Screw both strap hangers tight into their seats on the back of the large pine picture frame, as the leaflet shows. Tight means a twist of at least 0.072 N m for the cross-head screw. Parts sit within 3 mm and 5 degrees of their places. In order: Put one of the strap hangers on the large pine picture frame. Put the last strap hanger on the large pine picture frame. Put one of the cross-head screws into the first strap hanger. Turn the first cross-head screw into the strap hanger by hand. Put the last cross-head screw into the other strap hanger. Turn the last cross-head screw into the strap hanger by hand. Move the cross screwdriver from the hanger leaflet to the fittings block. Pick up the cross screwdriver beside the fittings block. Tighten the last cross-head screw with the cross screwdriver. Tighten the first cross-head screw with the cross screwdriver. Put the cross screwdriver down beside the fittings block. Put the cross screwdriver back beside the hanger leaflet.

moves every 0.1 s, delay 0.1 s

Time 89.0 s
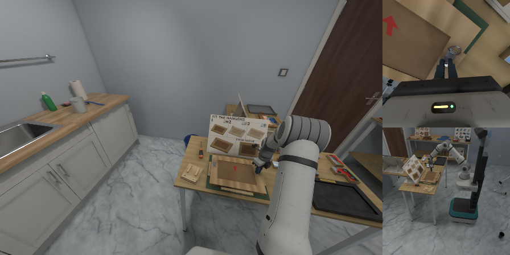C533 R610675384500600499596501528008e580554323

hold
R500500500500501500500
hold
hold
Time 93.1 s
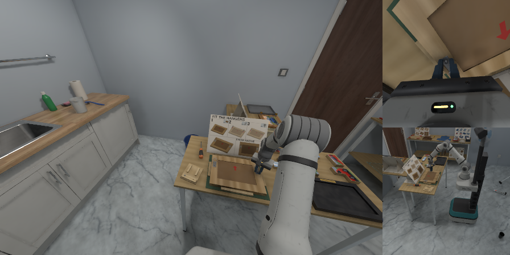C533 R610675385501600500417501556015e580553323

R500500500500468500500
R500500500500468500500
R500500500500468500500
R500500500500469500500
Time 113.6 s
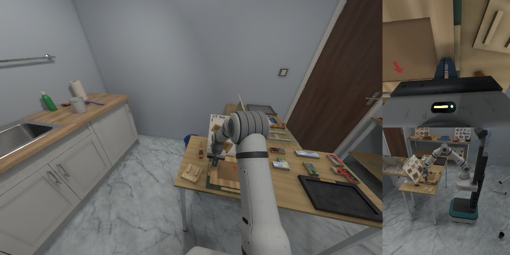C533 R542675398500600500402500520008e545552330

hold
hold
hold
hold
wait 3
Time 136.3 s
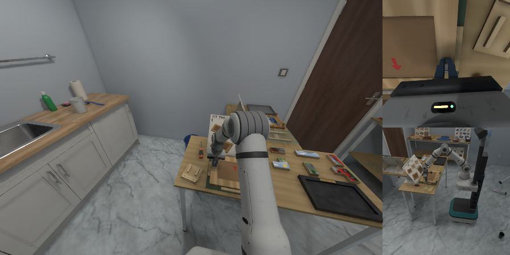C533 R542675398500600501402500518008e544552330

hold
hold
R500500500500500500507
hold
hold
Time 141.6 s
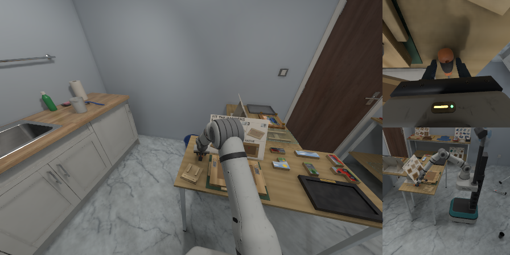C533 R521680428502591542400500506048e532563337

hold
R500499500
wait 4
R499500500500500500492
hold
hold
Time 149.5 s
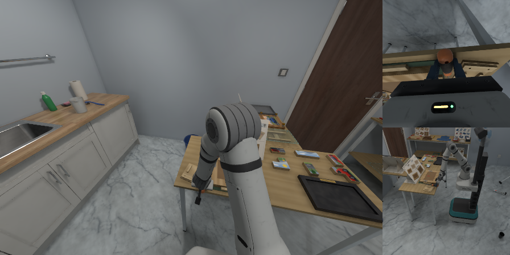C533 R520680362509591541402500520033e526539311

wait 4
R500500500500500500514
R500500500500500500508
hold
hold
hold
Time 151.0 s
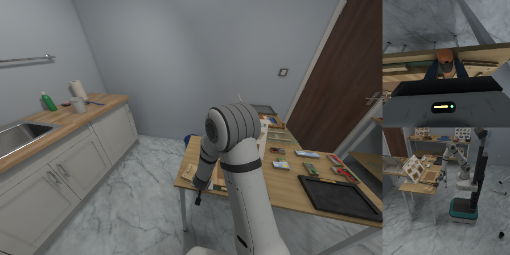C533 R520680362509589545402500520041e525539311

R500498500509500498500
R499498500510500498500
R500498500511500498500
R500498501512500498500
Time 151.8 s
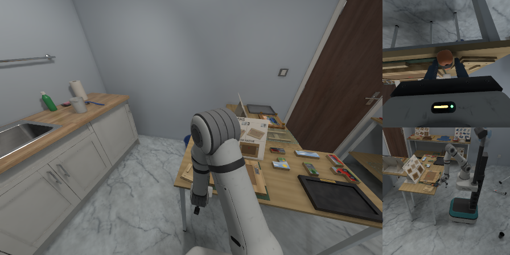C533 R520679363514570570402500520041e516545315

R501499501512500497500
R500499501512500498500
R500499501511500498500
R501499501511500497500
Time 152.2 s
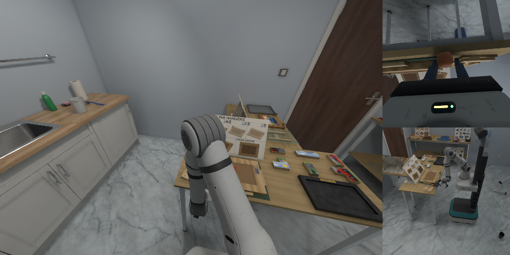C533 R520678363516557580402500520041e509552319

R501499501512500497500
R500500501512500497500
R501500502512500498500
R501499503512500498500
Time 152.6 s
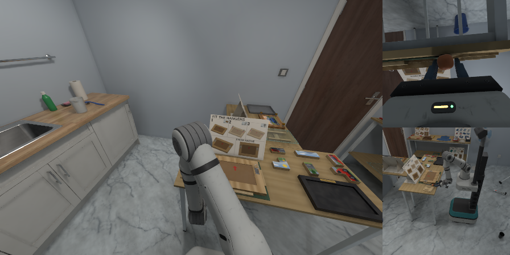C533 R520678364518542589402500520041e502561324

R501500503511500497500
R500500503511500497500
R500501503512500498500
R501501503512500498500
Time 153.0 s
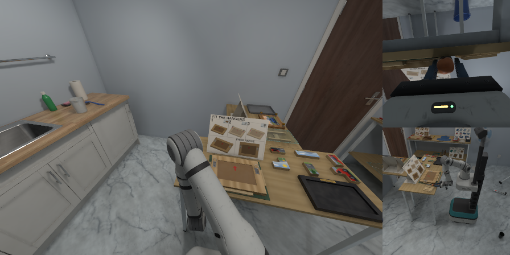C533 R520678365519527594402500520041e496572328

R501501503512500497500
R501500503511500497500
R501501502509500498500
R501500502508500499500
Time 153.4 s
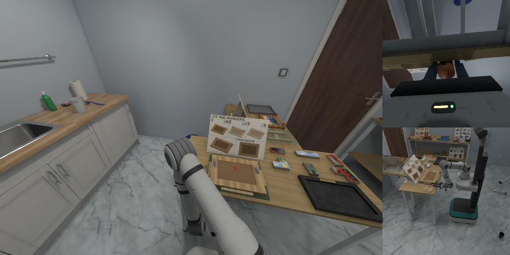C533 R521679366520511597402500520041e493583332

R500500501506500499500
R500501501504500499500
hold
hold
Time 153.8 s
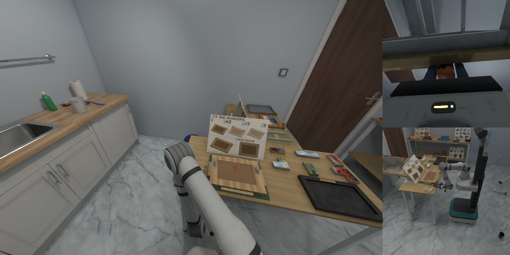C533 R521679366520505598402500520041e492588334

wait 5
R500500500500500500460
hold
hold
hold
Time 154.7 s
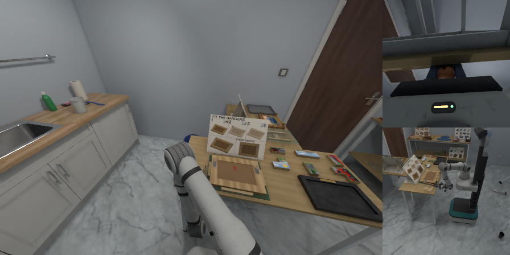C533 R521679366520505598402500520033e492588334

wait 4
R500498501
R500495501499500500500
R500491502
R500488503499500500500
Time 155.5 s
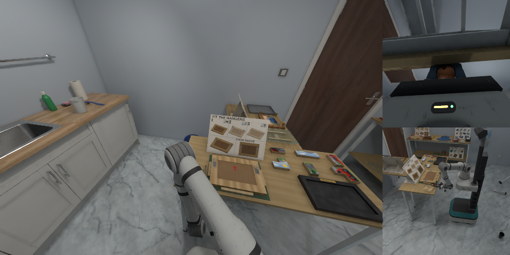C533 R521678367520506598402500520033e493585333

R500485504498500501500
R501483504498500501500
R502480505498500501500
R502478508498500501500
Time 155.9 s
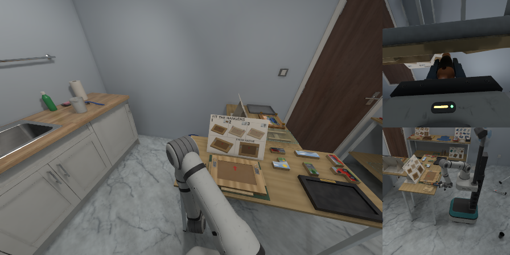C533 R521671368520509598402500520033e497575331

R504479515496502505500
R506482520495503510500
R507484519494503512500
R507486514493502511500
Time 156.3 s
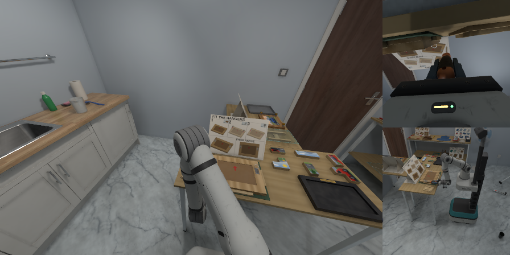C533 R523663375521516596403492523033e508559325

R507484509493502510500
R507483508493501510500
R507483508492501509500
R506484508492501509500
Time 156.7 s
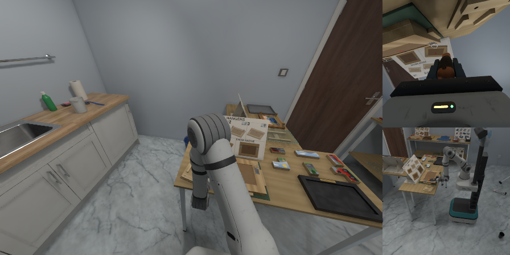C533 R526657379520530593406480526033e519545317

R506485507493500509500
R507486506493500508500
R508486505493500507500
R508487505493499507500
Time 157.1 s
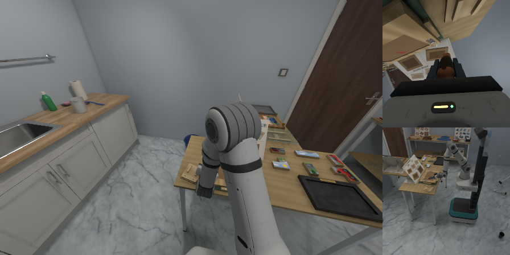C533 R529651382516542589409472530033e529535306

R508488505493499507500
R509489505492499506500
R507489504492499505500
R507489503493498505500
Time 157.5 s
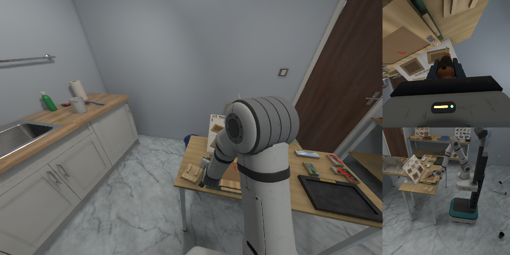C533 R532645385510555583411467532033e536529298

R507490503493498505500
R508491502492498504500
R507492502492498503500
R507492502492498503500
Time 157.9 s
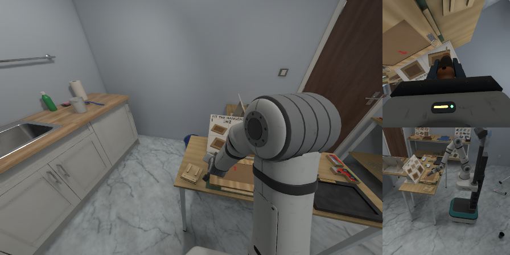C533 R535642386505563578412466533033e541526291

R507492503491498503500
R507492502491497502500
R507492503491497501500
R506493503491497501500
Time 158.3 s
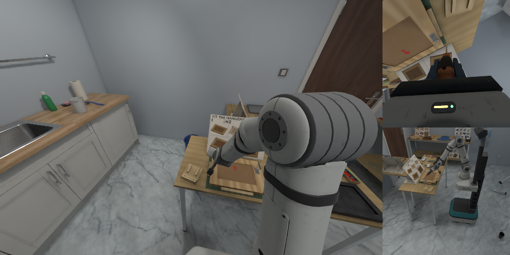C533 R538639387500572569412467534033e544525287

R506493504491496501500
R506494504491496501500
R506495504490496500500
R505496504489496500500
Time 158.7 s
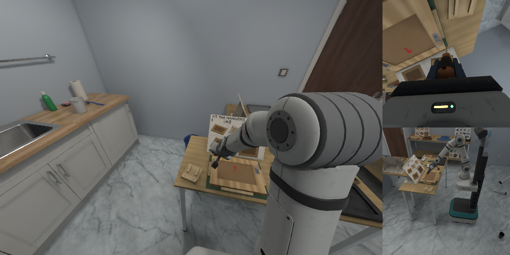C533 R540637389495581558411470534033e546525288

R504496505489496499500
R503496505489496499500
R503496505489496499500
R503497506489495499500
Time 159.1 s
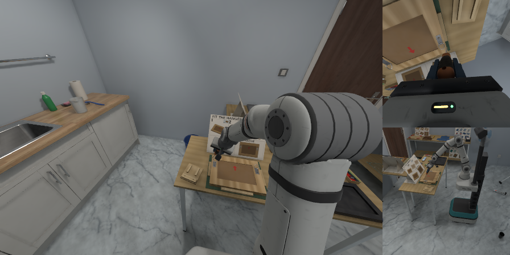C533 R542635391493590544408477532033e547526292

R502498506489495498500
R501499506489495498500
R501499506488495497500
R502500507488495497500
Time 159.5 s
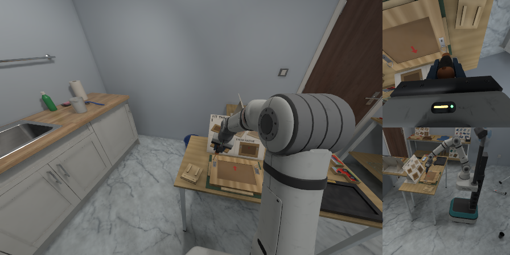C533 R543634393494596526405486528033e547529299

R501501508488495497500
R499502508488495497500
R498501507489495497500
R498501505491496497500
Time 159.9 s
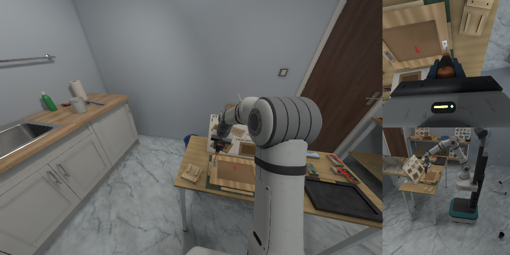C533 R543635396497599510403494524033e546535309

R498501503493497497500
R498500503495498498500
R499500502
R500500501499500500500
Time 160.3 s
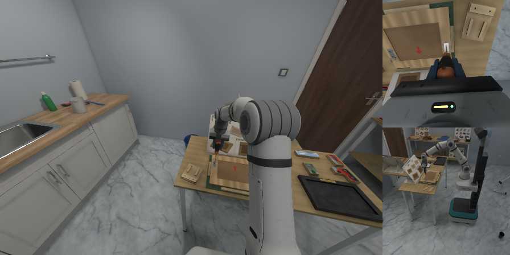C533 R542635398500600501402500520033e545538313

hold
hold
hold
R500499499
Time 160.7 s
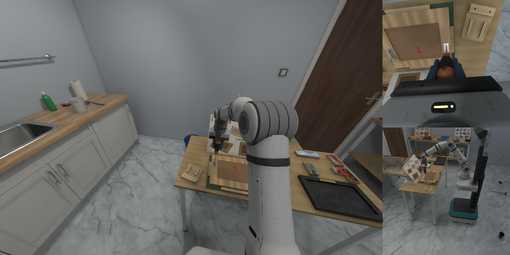C533 R542635398500600500402500520033e545538313

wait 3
R501500500
R501501500
R501502500
R501502501
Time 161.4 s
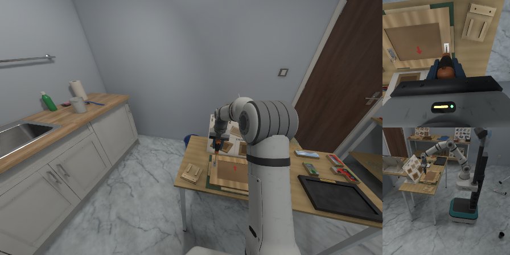C533 R542636398500600500402500520033e545538314

hold
hold
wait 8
R500498500
hold
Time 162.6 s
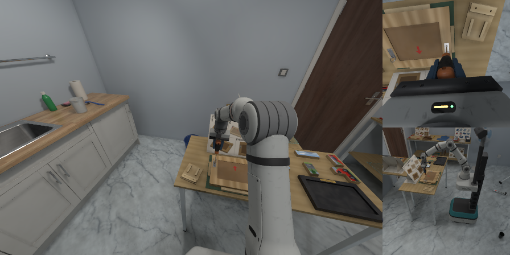C533 R543636398500600500402500520033e545538314

R500498500
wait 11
R500500500
R500501500
hold
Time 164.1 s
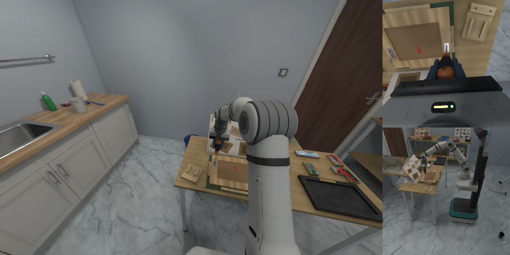C533 R543636398500600500402500520033e545538314

R500502499
hold
R500501500
R500501500
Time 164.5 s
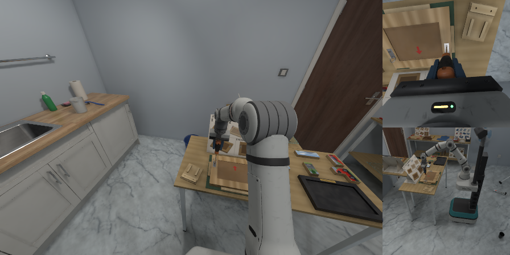C533 R543637398500600500402500520033e545538314

R500502500
hold
R500501500
R500501500
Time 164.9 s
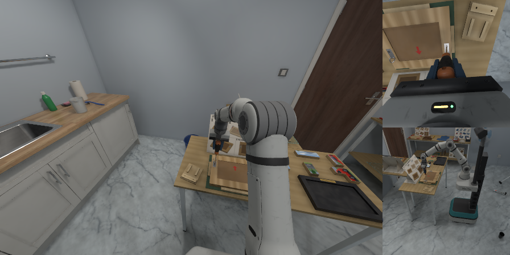C533 R543637398500600500402500520033e545539314

R500502500
hold
R500501500
R500501499
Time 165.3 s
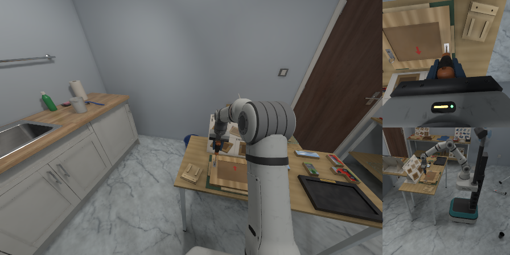C533 R543638398500600500402500520033e545539315

R500502499
hold
hold
hold
R500500500
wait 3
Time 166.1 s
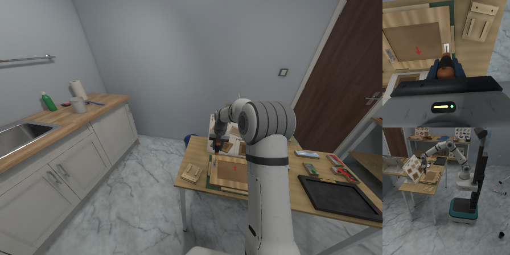C533 R542638398500600500402500520033e545539315

hold
hold
R500501500
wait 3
R500502500
R500502499
hold
hold
R500501500
hold
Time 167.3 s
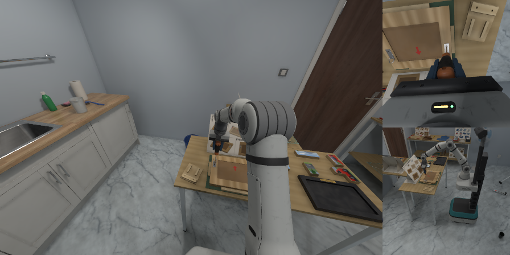C533 R542638398500600500402500520033e545539315

R500502500
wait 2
R500502501
hold
R500501501
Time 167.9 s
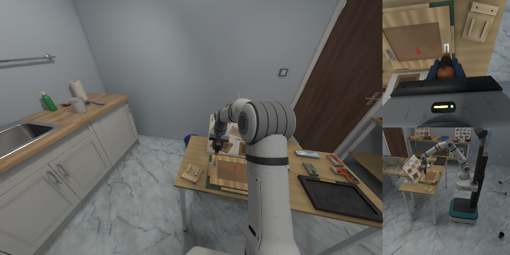C533 R542638398500600500402500520033e545539315

hold
R500502500
hold
R500501500
hold
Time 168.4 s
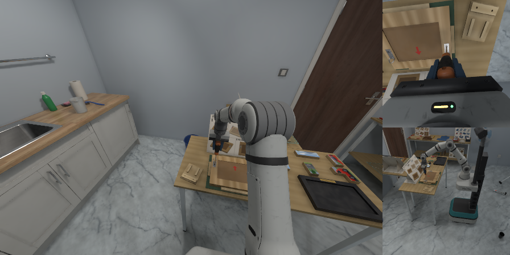C533 R542638398500600500402500520033e545539315

hold
R499502500
hold
R500501500
hold
R501502500
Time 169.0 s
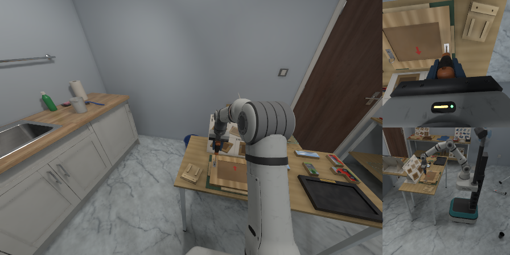C533 R542638398500600500402500520033e545539315

hold
hold
hold
R501501500
hold
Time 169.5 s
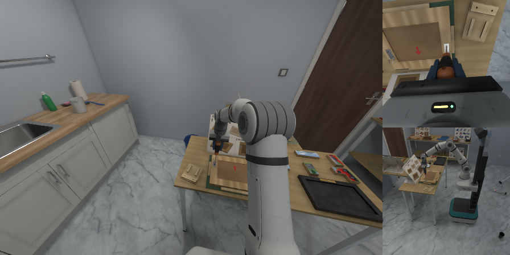C533 R543638398499600500402499520033e545539315

hold
R500502500
hold
hold
R500501500
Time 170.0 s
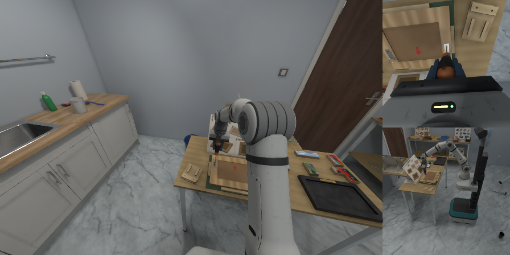C533 R543638398500600500402500520033e545539315

hold
R500502500
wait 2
R500499500
R500498500
R500497500
R499497498501500499500
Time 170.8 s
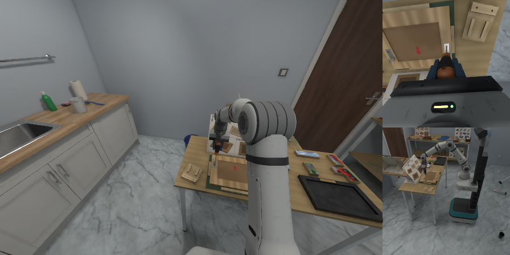C533 R543638398500600500402500520033e545539315

R499497499
R499498499
hold
hold
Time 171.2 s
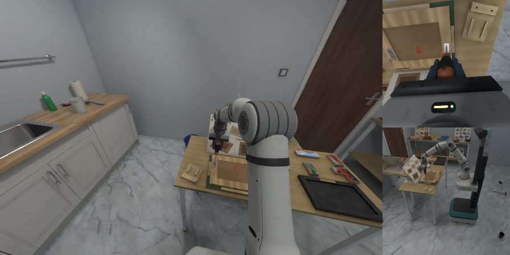C533 R542637398501600501402501520033e545538314

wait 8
R500500501
hold
hold
hold
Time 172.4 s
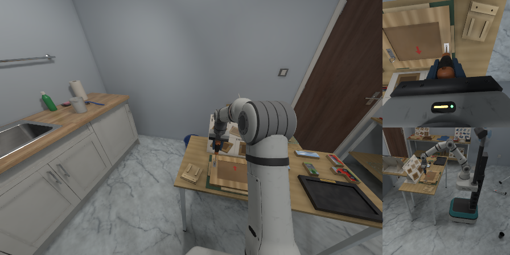C533 R542637398501600501402501520033e545538314

hold
hold
hold
hold
hold
hold
R500499499
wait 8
R501501500
R501502500
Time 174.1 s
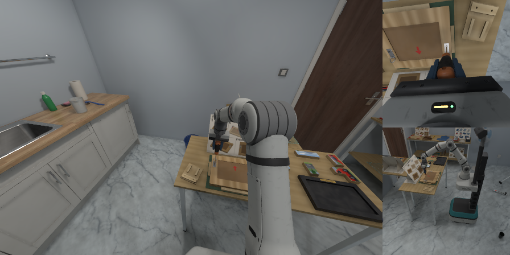C533 R542638398501600501402501520033e545538314

R500503499
R500502499
R500502500
R500502500
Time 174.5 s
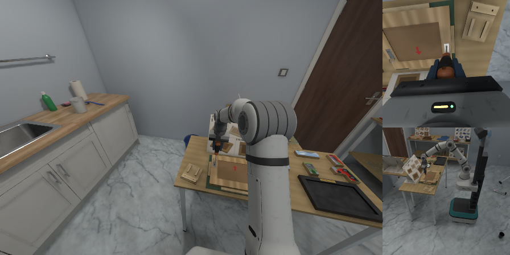C533 R542638398500600501402500520033e545538314

R500503500
R500500500500500500500
hold
hold
hold
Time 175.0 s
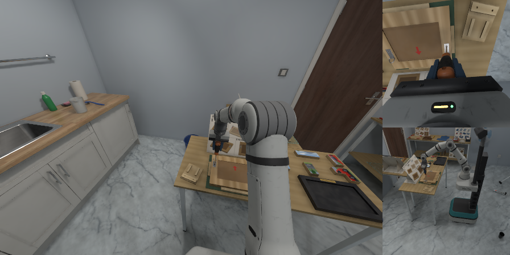C533 R542638398500600501402500520033e545538314

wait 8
R500501500
hold
R500502500500502500500
R500502500500505500500
R500502500500507500500
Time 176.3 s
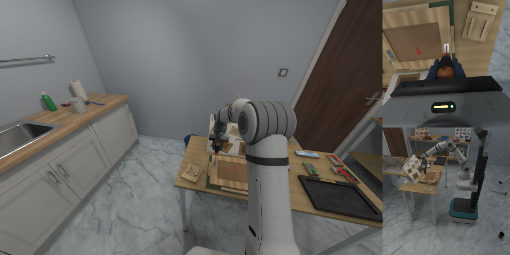C533 R542638398500600501403500523033e545538314

R500501500500508500500
R500501500500509500500
R500502500500509500500
R500502500500508500500
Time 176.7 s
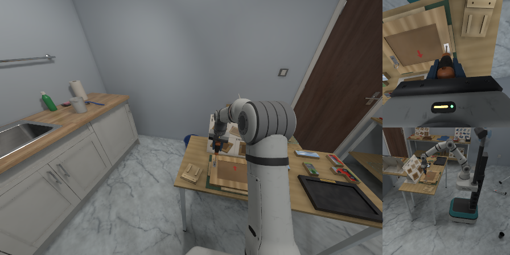C533 R542638398501600501406500535033e545538314

R500502500500508500500
R500501500500509500500
R500501500500509500500
R500501500500508500500
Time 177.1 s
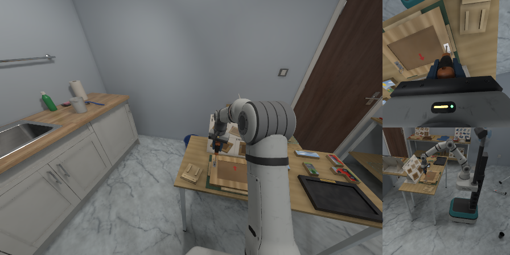C533 R542638398501600500411500546033e545539314

R500502500500508500500
R500501500500508500500
R500501500500509500500
R500501500500509500500
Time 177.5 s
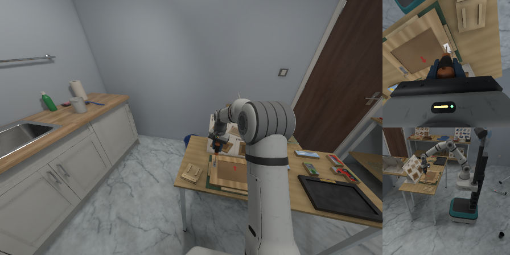C533 R542639398501600500417500556033e545539315

R500501500500508500500
R500500500500497500500
hold
hold
